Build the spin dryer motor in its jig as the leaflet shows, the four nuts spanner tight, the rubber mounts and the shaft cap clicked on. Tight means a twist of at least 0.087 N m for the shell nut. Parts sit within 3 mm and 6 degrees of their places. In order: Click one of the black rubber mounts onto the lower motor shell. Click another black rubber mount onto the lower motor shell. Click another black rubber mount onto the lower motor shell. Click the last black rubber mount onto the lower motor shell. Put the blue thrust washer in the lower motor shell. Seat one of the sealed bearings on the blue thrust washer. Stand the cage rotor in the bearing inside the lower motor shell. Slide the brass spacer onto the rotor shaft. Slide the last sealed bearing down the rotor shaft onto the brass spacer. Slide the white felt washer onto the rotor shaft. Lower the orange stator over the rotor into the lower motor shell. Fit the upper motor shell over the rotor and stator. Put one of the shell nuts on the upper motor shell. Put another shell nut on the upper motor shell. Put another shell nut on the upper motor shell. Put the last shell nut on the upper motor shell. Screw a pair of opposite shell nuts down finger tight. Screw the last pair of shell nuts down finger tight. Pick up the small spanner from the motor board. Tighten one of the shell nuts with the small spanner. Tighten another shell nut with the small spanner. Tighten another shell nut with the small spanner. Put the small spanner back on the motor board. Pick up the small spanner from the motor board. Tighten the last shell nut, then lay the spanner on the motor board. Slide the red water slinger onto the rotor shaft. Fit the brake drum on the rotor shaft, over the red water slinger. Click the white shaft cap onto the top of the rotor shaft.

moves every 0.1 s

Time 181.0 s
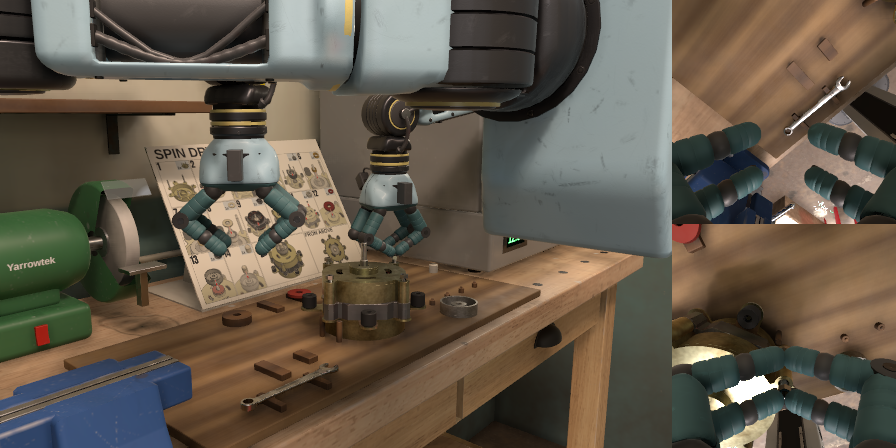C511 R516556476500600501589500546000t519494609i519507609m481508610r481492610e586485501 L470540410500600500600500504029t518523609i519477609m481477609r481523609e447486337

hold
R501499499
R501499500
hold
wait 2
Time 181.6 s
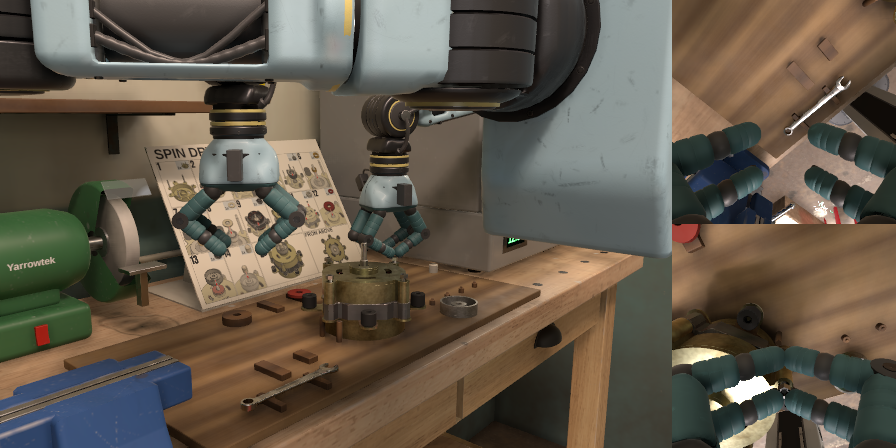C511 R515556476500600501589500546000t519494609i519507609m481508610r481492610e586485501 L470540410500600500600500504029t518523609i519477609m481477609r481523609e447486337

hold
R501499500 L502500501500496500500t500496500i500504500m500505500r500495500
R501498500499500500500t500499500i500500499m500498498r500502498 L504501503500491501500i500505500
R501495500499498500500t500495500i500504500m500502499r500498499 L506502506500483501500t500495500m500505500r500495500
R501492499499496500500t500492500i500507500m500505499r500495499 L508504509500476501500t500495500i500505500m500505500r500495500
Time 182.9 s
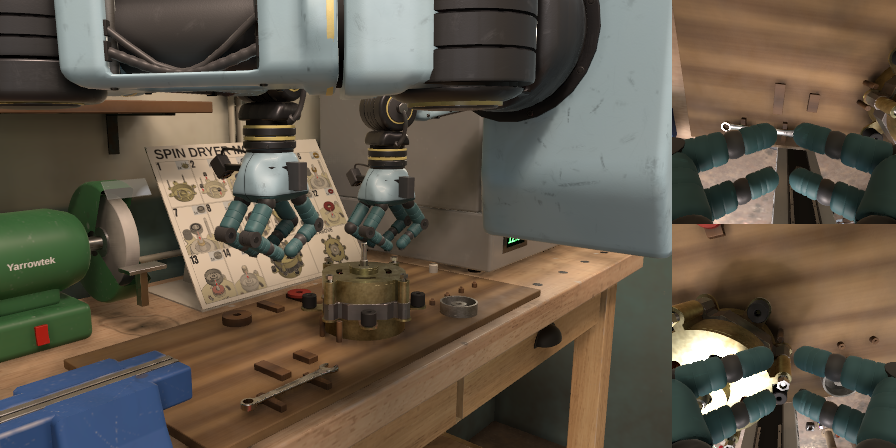C511 R515554476500600500579500561012t519486609i519514609m481514609r481486609e586484501 L477545421500600500554500584011t518514609i519487608m481488608r481512608e447488351

L512506514501461500500
L512505513501462500500
L511506513501462500500
L511506514500461500500
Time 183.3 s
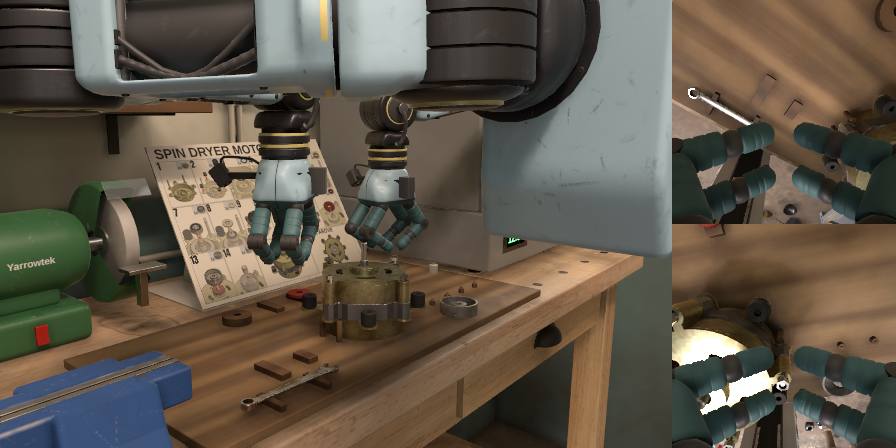C511 R515554476500600500579500561012t519486609i519514609m481514609r481486609e586484501 L481547426500600500511500599012t518514609i519486609m481486609r481514609e447489357

L511506514500461500500
L511506514500461500500
L511506514501461500500
R500499499 L512506514501461500500
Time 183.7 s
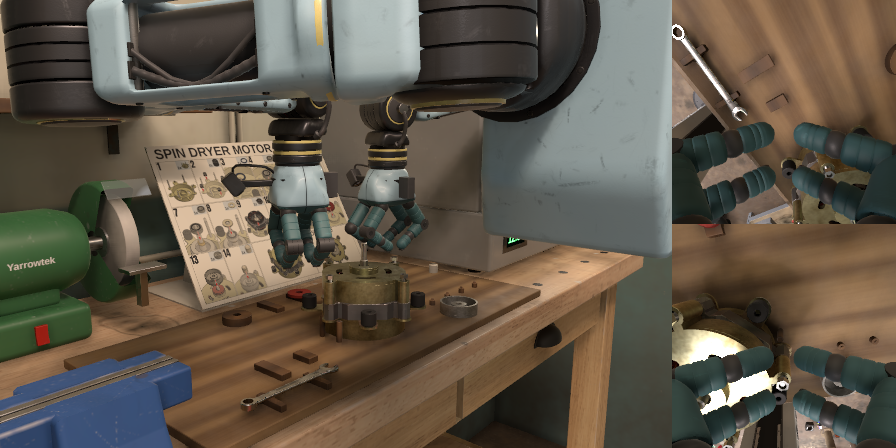C511 R515554476500600500579500561012t519486609i519514609m481514609r481486609e586484501 L485549431500600500465500594012t518514609i519486609m481486609r481514609e449491363

L512505514501461501500
L511505513500462500500e506501518
L511506513500462500500
L511506513500462500500
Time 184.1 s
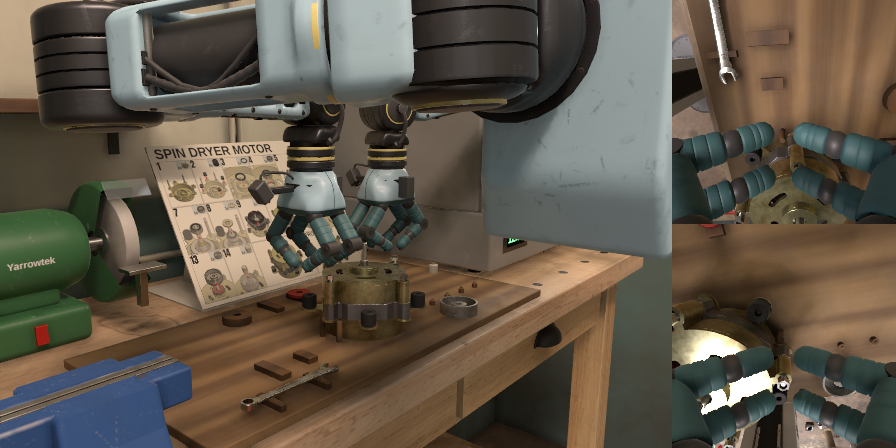C511 R515554476500600500579500561012t519486609i519514609m481514609r481486609e586484501 L488551436500600500427500568012t518514609i519486609m481486609r481514609e451492370

L511505513500463500500
L510505512501465500500
L508504510501471500500
L506503507501478500500
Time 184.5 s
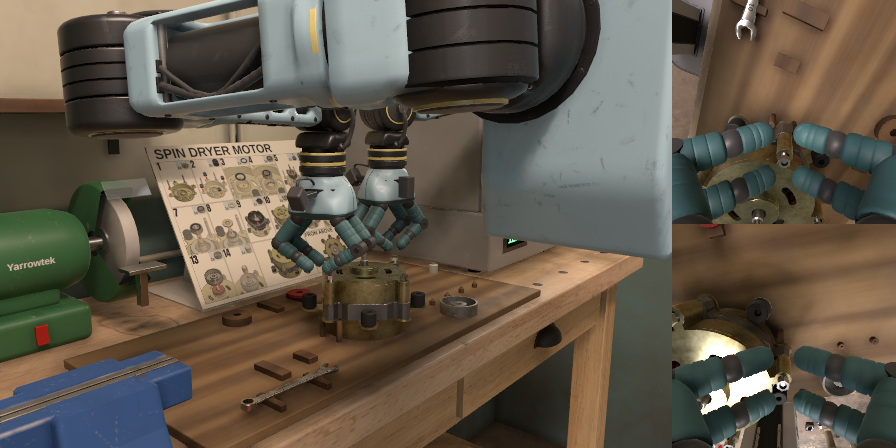C511 R515554476500600500579500561012t519486609i519514609m481514609r481486609e586484501 L492553441500600500405500532012t518514609i519486609m481486609r481514609e453494375

L504501504500487500500
hold
hold
L500500498
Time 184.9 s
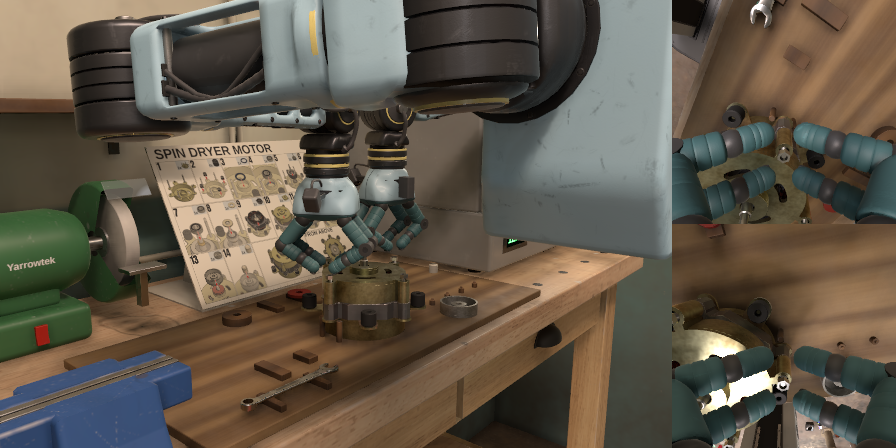C511 R515554476500600500579500561012t519486609i519514609m481514609r481486609e586484501 L493554442500600499402500521012t518514609i519486609m481486609r481514609e454494376

hold
hold
hold
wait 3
R500502498t500501499i500499499m500498499r500501499 L501502499501501500500i500501499m500501499r500499499
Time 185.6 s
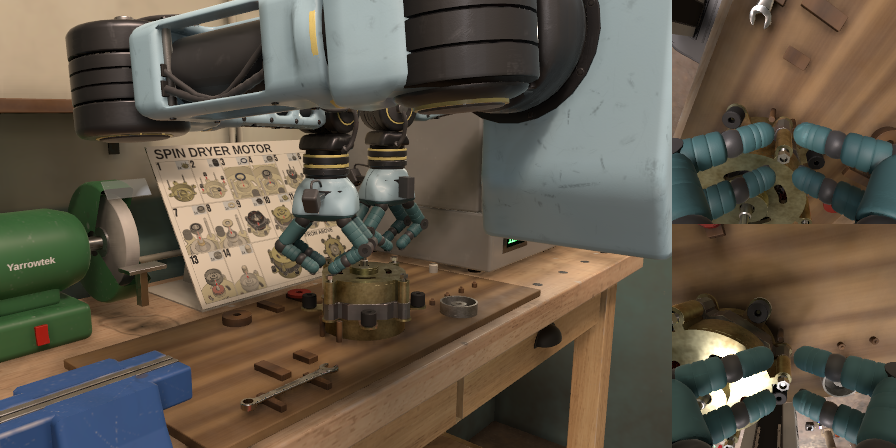C511 R515554476500600500579500561012t519486609i519514609m481514609r481486609e586484501 L492554442500600500402500521012t518514609i519486609m481486609r481514609e454495376

R500504497500501500500t500502499i500496498m500496498r500504498 L501504498t500497498i500505497m500505497r500495497
R500507498t500501500i500499500m500499500r500501500 L501507498t500499499i500502499m500502499r500498499
R501508498t500502500i500497499m500497499r500503499 L500508498500501500500t500497498i500505497m500505497r500495497
Rt500499501i500501501m500501501r500499501 Lt500501502i500498502m500499502r500501502
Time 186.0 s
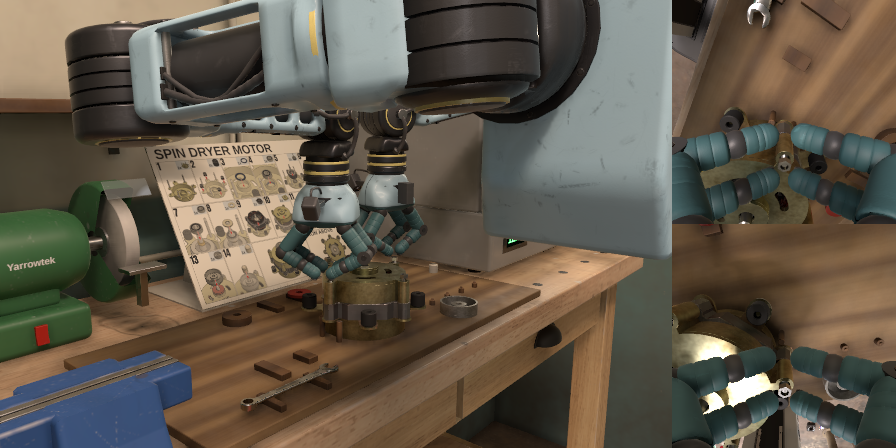C511 R515557476500600500580500560008t519488608i519512608m481511608r481489608e585485501 L492556442500600500403500523006t518512607i519490607m481490607r481510607e454495376

Rt500501500i500498500m500498500r500502500 Lt500499500i500502500m500502500r500498500
Rt500500501i500501501m500500501r500499501 Lt500501501i500498502m500498502r500502502
R500500499t500502499i500498499m500498499r500502499 L501500499t500500501
Rt500501501i500500501m500501501r500499501
Rt500505500i500496501m500496500r500504501 Lt500496501i500504501m500504501r500496501
R501500500501503500500i500496501m500496501 L500500498500503500500t500495500
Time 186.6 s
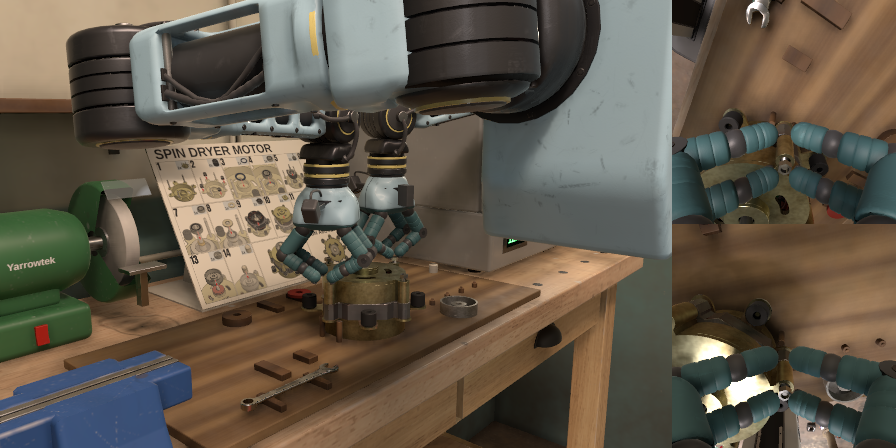C511 R515557476500600500580500560005t519489609i519511609m481511609r481489609e585486501 L493557442500600500403500523007t518511609i519489608m481489609r481511609e454496376

R501500500501507500500t500505500i500496500m500495500r500504500 L500500498500506500500t500495500
R502500501501513500500t500504500i500495500m500501500r500501500 L499500499500512500500t500495500i500505500m500505500r500499500
R503500501500520500500t500501499i500498498m500498498r500503498 L498500500500519500500t500500499i500501499m500502498r500498498
R505501501500534500500t500502497i500496496m500495496r500505496 L495501501500533501500t500499497i500504497m500504496r500494496
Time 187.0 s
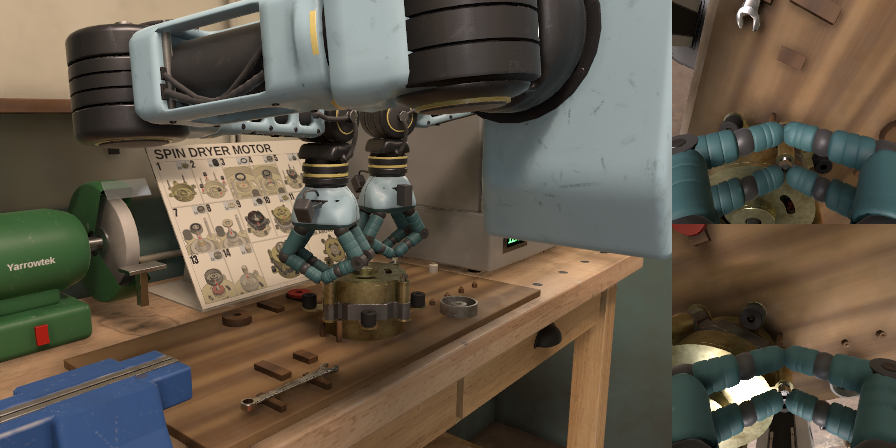C511 R515557476500600500587500549000t519494609i519507609m481509609r481492609e585486501 L492557442500600500406500534000t518506610i519493609m481493610r481510610e454496376

R508500501500548500500t500501499i500498498m500496499r500504499e507500501 L494501503500546501500t500500498i500501498m500501498r500497498
R510500500501558500500i500498499e508498501 L493500505500556501500t500499499i500502498m500503497r500495497
R511500499501563500500t500501500e508499501 L494500506500560500500i500500499m500502498r500497498
R511501497501564500500e508502501 L496500508500562500500m500502499
